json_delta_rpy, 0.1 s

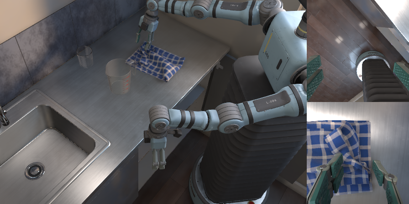R 530 -479 1000, 24 8 -97, 74 -66 13, 55. L 553 212 1055, 0 0 -100, 0 -100 0, 120. Camera 675 782 2090, -11 -61 -78, -99 13 4

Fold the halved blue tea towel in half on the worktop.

{"right": {"position": {"x": 1.1, "y": 6.5, "z": -0.3}, "rotation": {"roll": -0.6, "pitch": 0.5, "yaw": 1.5}}}
